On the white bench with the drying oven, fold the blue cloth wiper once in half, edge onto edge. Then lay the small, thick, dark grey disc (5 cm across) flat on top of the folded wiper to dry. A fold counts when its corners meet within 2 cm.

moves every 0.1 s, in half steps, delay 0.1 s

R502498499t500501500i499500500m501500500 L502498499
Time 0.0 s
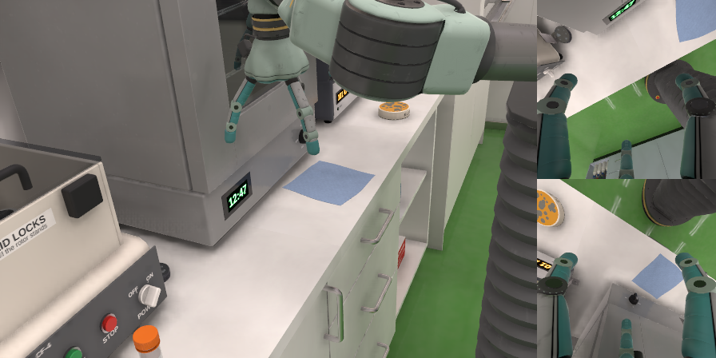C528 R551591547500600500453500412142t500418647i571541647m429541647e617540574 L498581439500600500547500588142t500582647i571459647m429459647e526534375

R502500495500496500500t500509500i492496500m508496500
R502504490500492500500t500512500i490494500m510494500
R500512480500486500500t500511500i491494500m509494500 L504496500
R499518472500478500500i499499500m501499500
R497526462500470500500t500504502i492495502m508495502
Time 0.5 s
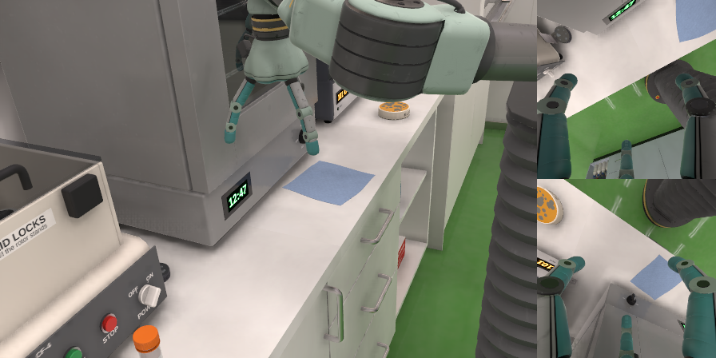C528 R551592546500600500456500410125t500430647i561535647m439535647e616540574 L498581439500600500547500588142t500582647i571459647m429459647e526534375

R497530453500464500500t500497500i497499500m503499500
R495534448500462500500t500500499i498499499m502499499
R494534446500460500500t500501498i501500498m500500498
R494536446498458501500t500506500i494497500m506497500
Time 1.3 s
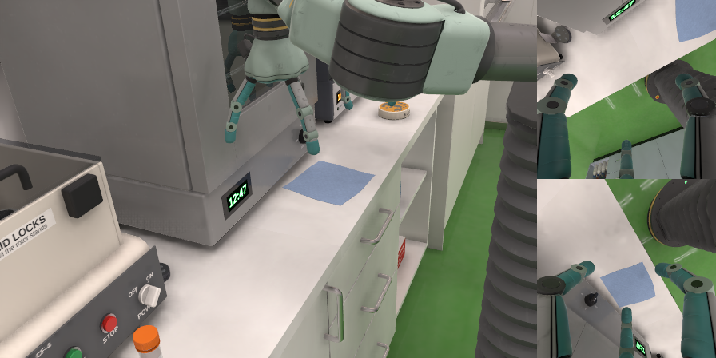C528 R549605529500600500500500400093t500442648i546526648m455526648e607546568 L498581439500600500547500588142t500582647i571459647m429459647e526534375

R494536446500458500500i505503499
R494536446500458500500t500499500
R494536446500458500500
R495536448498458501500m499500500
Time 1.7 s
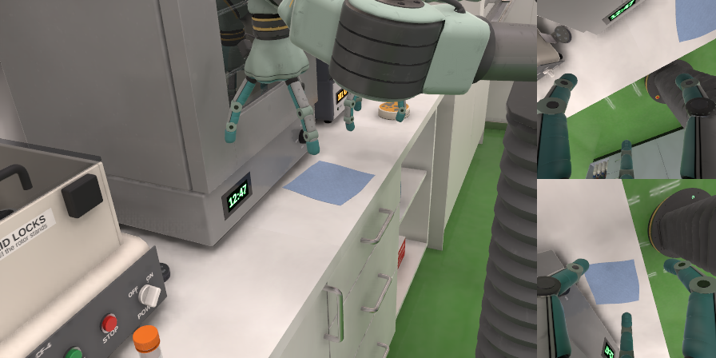C528 R547611519500600500526500403115t500434646i557533647m444533647e602550564 L498581439500600500547500588142t500582647i571459647m429459647e526534375

R495536448497458499500
R495536448497458499500
R495536448497458499500
R495536448497460499500
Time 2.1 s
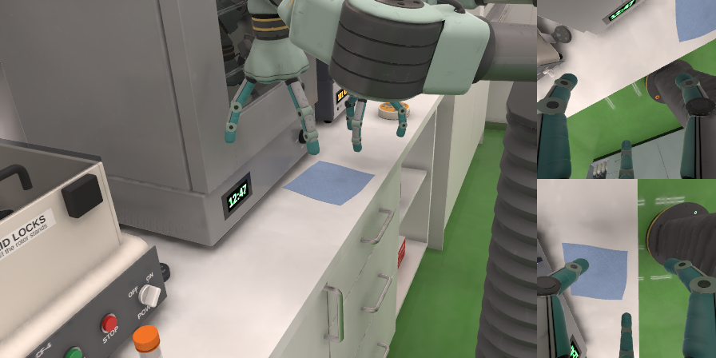C528 R546618510501600499550499413116t500434647i557533647m443533647e596553558 L498581439500600500547500588142t500582647i571459647m429459647e526534375

R495536448497460497500
R496540451497462497500
R497546458497466499500
R500554470498476501500
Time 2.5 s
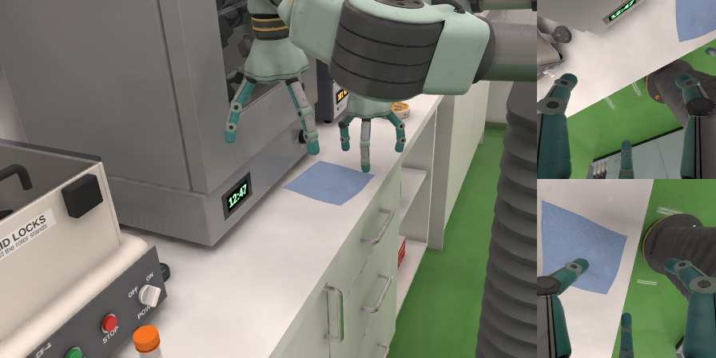C528 R544626499503600498572496430116t500434647i557533647m443533647e590558551 L498581439500600500547500588142t500582647i571459647m429459647e526534375

R502558484498486501500
R502554495
R502544499
R503528501
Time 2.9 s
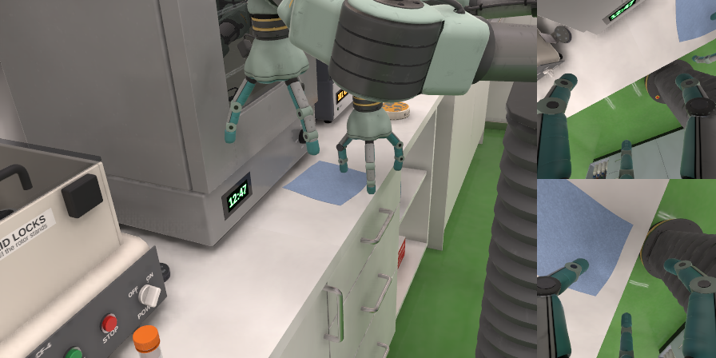C528 R544635496504600497577496437116t500434647i557533647m443533647e589563548 L498581439500600500547500588142t500582647i571459647m429459647e526534375

hold
hold
hold
hold
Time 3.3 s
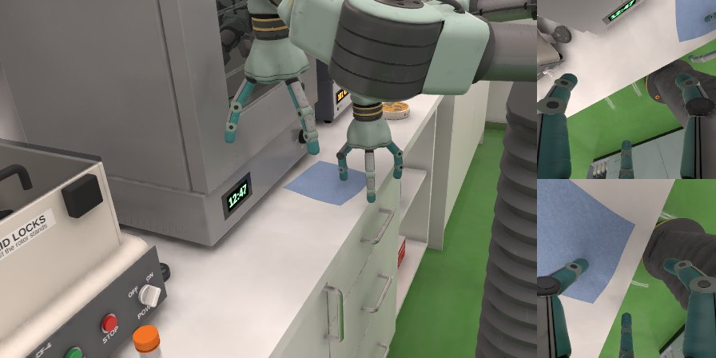C528 R544639496503600497577496437116t500434647i557533647m443533647e590566548 L498581439500600500547500588142t500582647i571459647m429459647e526534375

L503498501
R503496501
R504494500
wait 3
R503498501t500502500i499499500m501499500
R501502502t500506501i494496501m506497501
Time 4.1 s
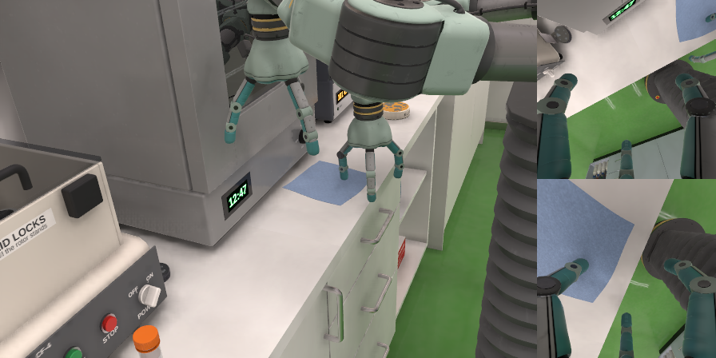C528 R544639496503600497577496437116t500434647i557533647m443533647e590565548 L498581439500600500547500588142t500582647i571459647m429459647e526534375

R500506500t500503500i498499500m502499500
R500510500500502500500t500505501i493496501m507496501
R499510498t500500499i500500499m500500499
R499510498t500502500i495497500m505497500
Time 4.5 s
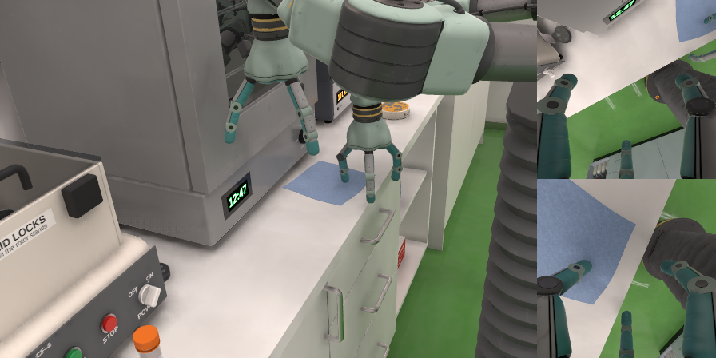C528 R544640496503600497577496436105t500439647i552530647m448530647e589566548 L498581439500600500547500588142t500582647i571459647m429459647e526534375

R499510498t500509500i488493500m512493500
R502510499t500499500i502501500m498501500
R502510499
R503510501
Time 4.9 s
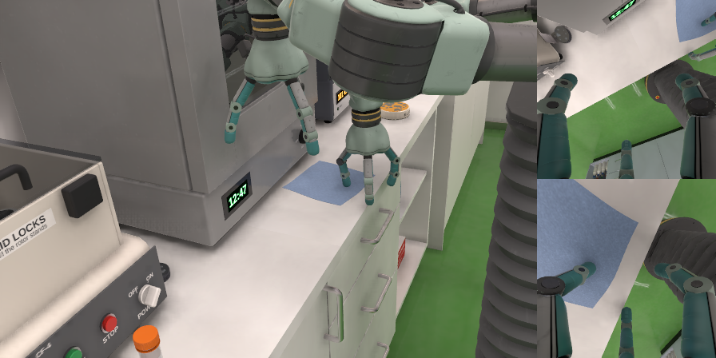C528 R543642496503600497577496436096t500443647i548527647m452528647e589568547 L498581439500600500547500588142t500582647i571459647m429459647e526534375

R503496501t500496499
Rt500496500
hold
Rt500500501
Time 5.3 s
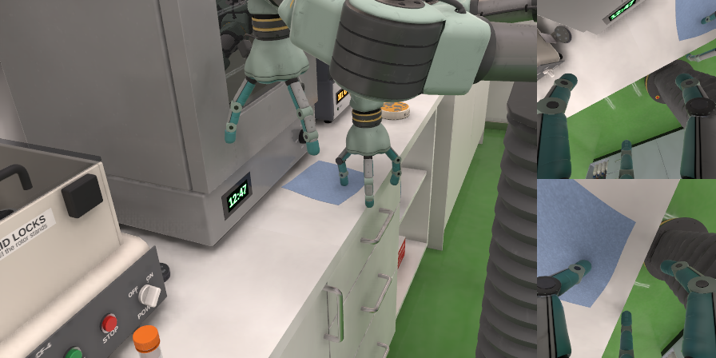C528 R543642496503600498577496436108t500436646i553531647m447531647e589568547 L498581439500600500547500588142t500582647i571459647m429459647e526534375

hold
Rt500502500
R504498500
R502500504
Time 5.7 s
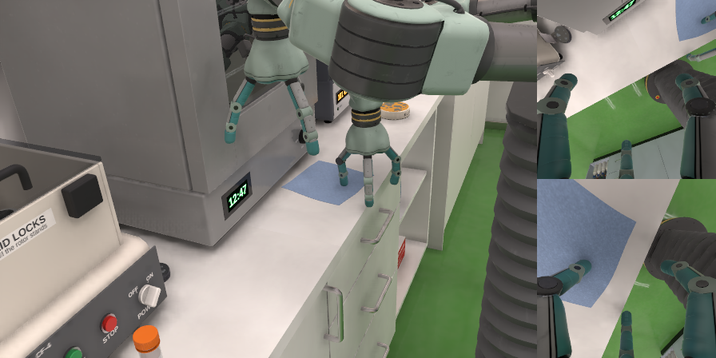C528 R543642496503600497577496436107t500438647i553531647m447531647e589568547 L498581439500600500547500588142t500582647i571459647m429459647e526534375

R502502505t500502500i498499500m501499500
R507500506500496500500t500507500i491495500m509495500
R513500505500494500500t500502500i499500500m500500499
R517502504501494502500t500509500i490494500m510494500
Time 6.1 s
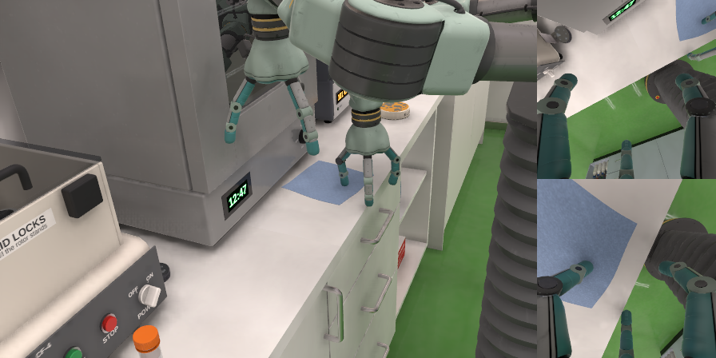C528 R543642497503600498577496437099t500441647i549528647m451528647e589568547 L498581439500600500547500588142t500582647i571459647m429459647e526534375

R517506504506494508500t500499500i500500499m501500500
R519512503514494518500t500502500i494497500m506497500
R519514503519494522500t500510500i487492499m514492499
R518512501516494521500t500501500i499499500m501500500
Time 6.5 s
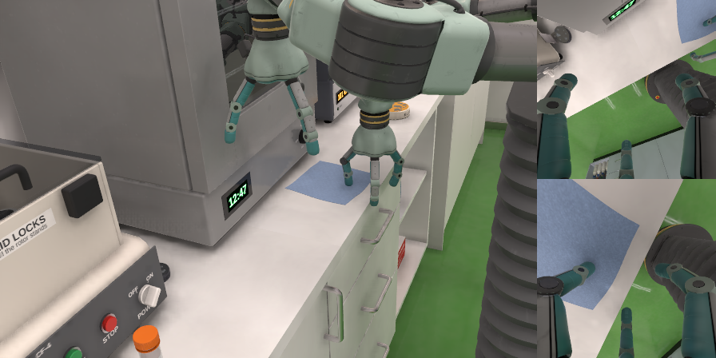C528 R546644497496600503580505440091t500443646i545526647m455526647e590567549 L498581439500600500547500588142t500582647i571459647m429459647e526534375

R516508502512494517500t500507500i493496499m507496499
R514508503508494514500t500501500i506504500m494503500
R513506505508494514500t500504500i503502500m497501500
R515506504508494514500t500503500
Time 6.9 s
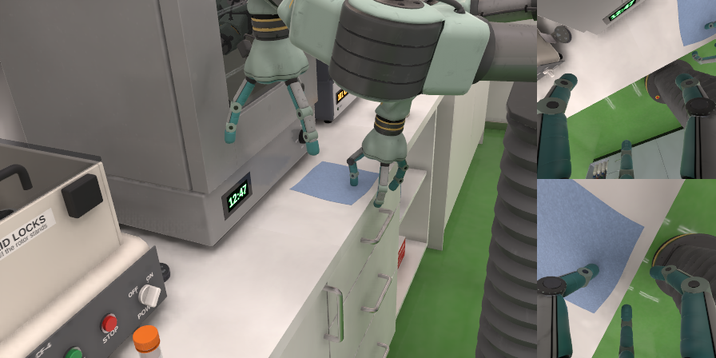C528 R547646498485598510581518444081t500448646i541524646m459524646e591567550 L498581439500600500547500588142t500582647i571459647m429459647e526534375

R515504504510496513500t500501500i498499500m502499500
R512504503509496511500t500505500i491495499m509495499
R511504504507496512500t500501500i499499500m501500500
R511504504507494512500t500510499i491494499m509495499
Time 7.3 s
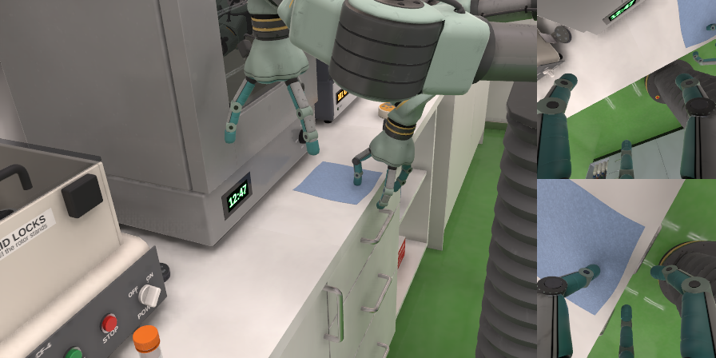C528 R549647499477596515580528447075t500451647i538522646m462522646e591567550 L498581439500600500547500588142t500582647i571459647m429459647e526534375

R511504504508494514500t500503500i500500501m500500501
R511502504508496514500t500503500i496498500m504497500
R510502502508496514500t500509499i489494498m511494498
R509502505508496514500t500501500i499499500m502499500
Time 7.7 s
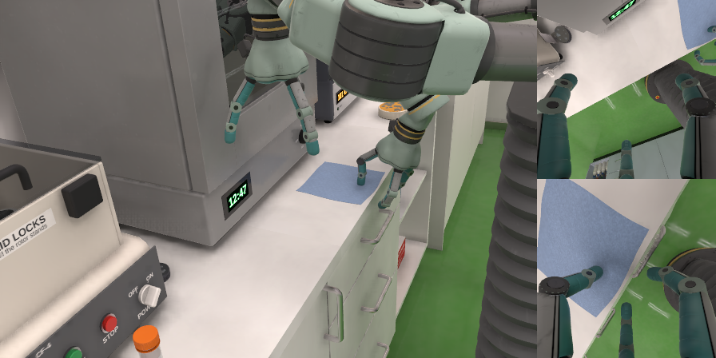C528 R550647499468593519579537451068t500455646i535520646m465520647e591568550 L498581439500600500547500588142t500582647i571459647m429459647e526534375

R508502503508496514500t500507499i492495498m508496498e492492491
R508502503508496514500t500502501i505503501m495503501e478464479
R506502499508496514500t500504501i502501501m498501501e463440461
R505502502508496514500t500501500i498499500m502499500e455420448
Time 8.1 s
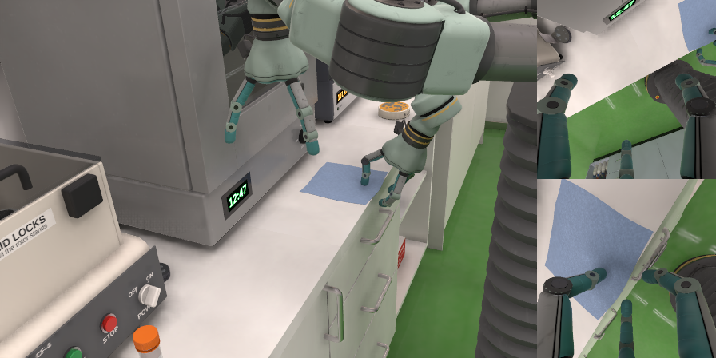C528 R551648500460589522577546456058t500460646i531517646m470518646e590566548 L498581439500600500547500588142t500582647i571459647m429459647e526534375

R505502502508498514500t500502500i499500500m501499500e451416428
R503502503508498514500t500505499i495497499m505497499e448410407
R502498505507500510500t500512498i489494497m512493497e457422407
R502496505t500505500i499499501m501499501
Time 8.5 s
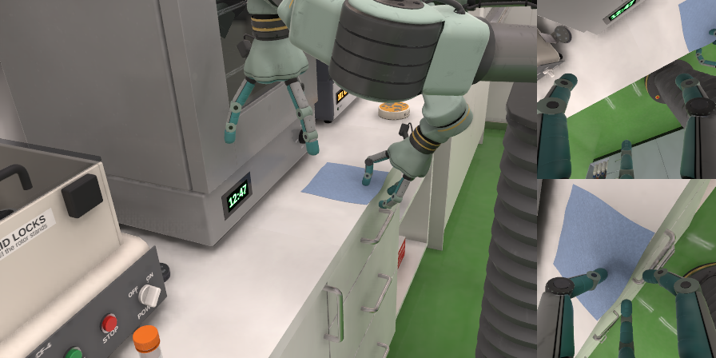C528 R551649500452584526573555460053t500463646i529517646m472517646e581551536 L498581439500600500547500588142t500582647i571459647m429459647e526534375

R506494504501500502500t500503500i500500501m500500501
Rt500499501i502501502m498501502e499490498
R505494502t500506499i492496498m508495498
R504494500t500504500i498499500m502499500
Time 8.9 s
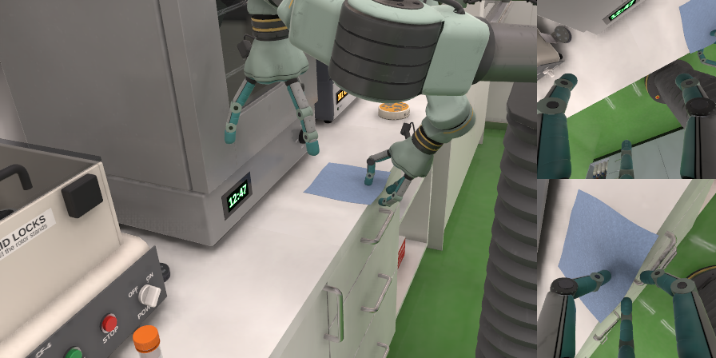C528 R551648501450583526572556460046t500467646i526515646m474515647e578545528 L498581439500600500547500588142t500582647i571459647m429459647e526534375

R505494498t500504500i497498500m502499500
R505494498t500503501i500500501
R504494498t500504501i497498501m502499501
R504492500t500504500
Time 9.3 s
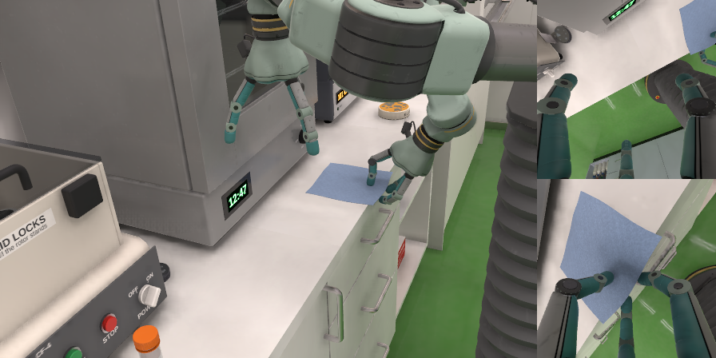C528 R552647500450583527572556460038t500471647i522513646m477513646e578544528 L498581439500600500547500588142t500582647i571459647m429459647e526534375

Rt500506500i496498500m504498500
R506494499t500506500i497498500m504498500
R506494499t500505500i496497500m505497500
R505494498t500503499i498499499m502499499
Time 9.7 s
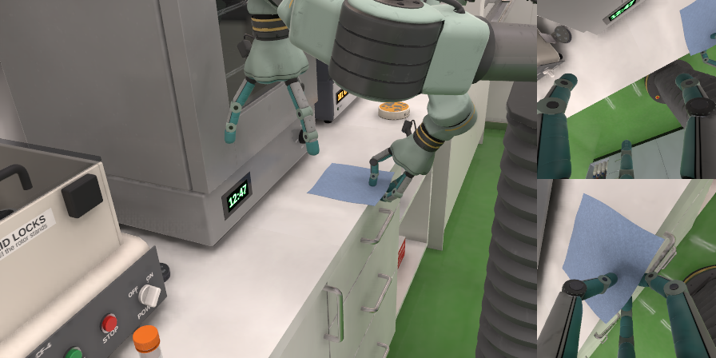C528 R552647500450583527572556460028t500477647i519511647m481511647e578543528 L498581439500600500547500588142t500582647i571459647m429459647e526534375

R505494498t500512495i486492493m514492493
Rt500521490i476486485m524486485
R506494499t500523488i473485481m527484481
R506494499i481489487m519489486
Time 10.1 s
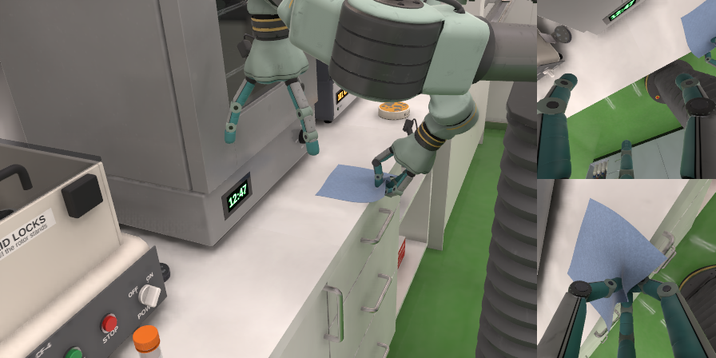C528 R552646500450583527572556460002t500488643i507503641m493504641e578542528 L498581439500600500547500588142t500582647i571459647m429459647e526534375

Ri481490487
R504496498t500516491
R504494498i480490486m519490486
R505494498
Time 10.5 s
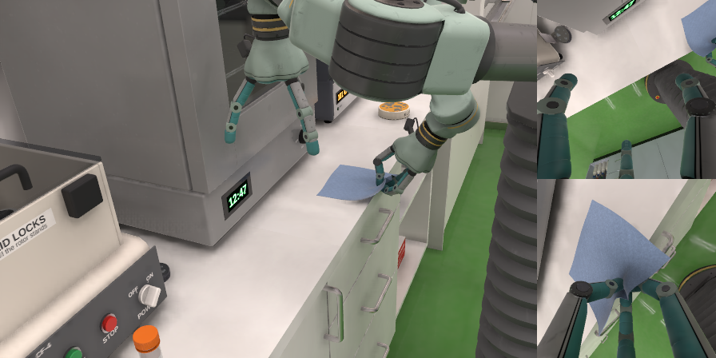C528 R553645500450583527572556460001t500489643i507502641m493503641e578542528 L498581439500600500547500588142t500582647i571459647m429459647e526534375

Rt500517490
R504496500
hold
hold
R501492502499500498500
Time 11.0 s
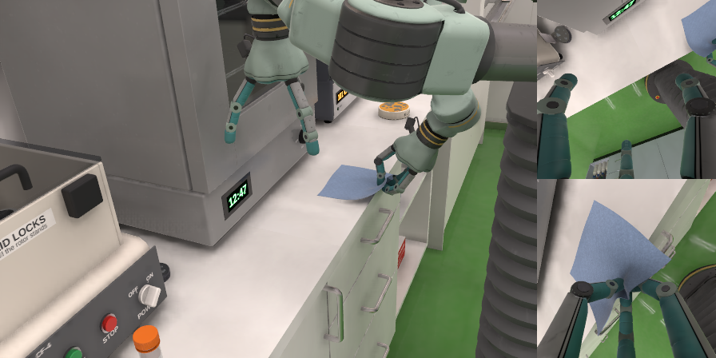C528 R553645499450583527572556460001t500489643i507502641m493503641e578541527 L498581439500600500547500588142t500582647i571459647m429459647e526534375

R499482503497500493500
R496472506492500486500
R492464508489500479500
R489464509484500472500e530454548
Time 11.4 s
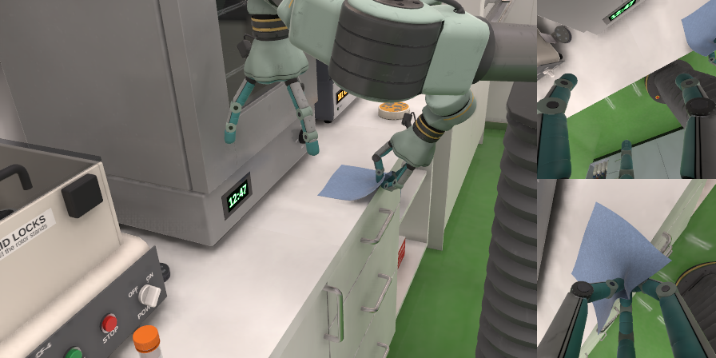C528 R553642500455586524575551459001t500489643i507503641m493503641e579539530 L498581439500600500547500588142t500582647i571459647m429459647e526534375

R483464512482500469500e531460545
R482470510484500472500e527476543
R490482507488500483500
hold
